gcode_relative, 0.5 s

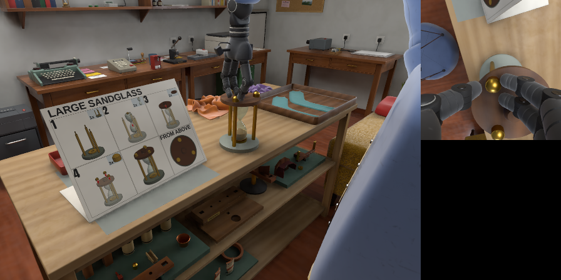R 607 -133 224, 0 0 -100, 95 -31 0, 25, tips 0 -25 176, 15 22 178, -15 23 178. Base. Camera 25 578 493, 63 -64 -44, -71 -70 -1

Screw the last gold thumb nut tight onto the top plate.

G91 G1 X0.7 Y0.5 Z-8.6 A0.0 B0.0 C0.0 S24.4
